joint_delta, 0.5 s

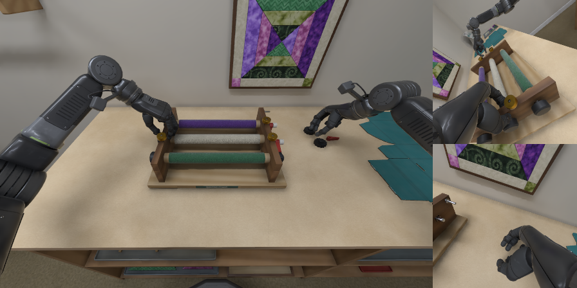R joints 81 59 -60 78 80 -68 30, 615 -372 71, -7 34 -94, 98 -14 -12, 27, tips 16 30 123, 23 74 125, 6 71 124, -10 40 65, -21 39 59. L joints 83 37 -53 77 101 -91 -50, 553 168 106, 0 -1 -100, -2 100 -1, 11, tips 14 -35 123, 19 -62 126, 7 -62 126, -10 -43 56, -22 -42 50. Torso joints 196. Base. Head 0 36. Camera 153 -2 462, 71 0 -70, 0 -100 0

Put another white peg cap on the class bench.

R323475641462911630549501t499495502i500494500m500497501r500500501l501500501 L502500500497499497498489t504459476i501526489m497524486r500500500l500500500 T499 B500500500
